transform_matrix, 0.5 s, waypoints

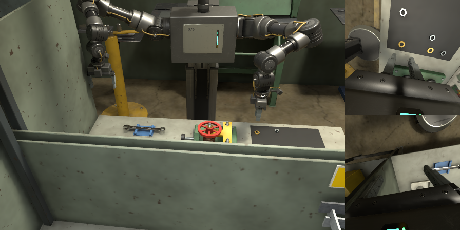R 362 -519 204, 0 0 -100, 0 100 0, 110. L 493 267 115, 0 0 -100, 100 -7 0, 34. Camera 1691 -22 1019, -80 -8 -60, -7 100 -4
right matrix: -1.000 0.000 -0.001 0.362 0.000 1.000 0.000 -0.519 0.001 0.000 -1.000 0.204; gripper: 0.110
left matrix: 0.069 0.998 0.004 0.493 0.998 -0.069 -0.001 0.267 -0.001 0.004 -1.000 0.115; gripper: 0.034

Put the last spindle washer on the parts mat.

right matrix: -1.000 0.000 0.000 0.362 0.000 1.000 0.000 -0.519 0.000 0.000 -1.000 0.204
left matrix: 0.069 0.998 -0.001 0.535 0.998 -0.069 0.001 0.172 0.000 -0.001 -1.000 0.194
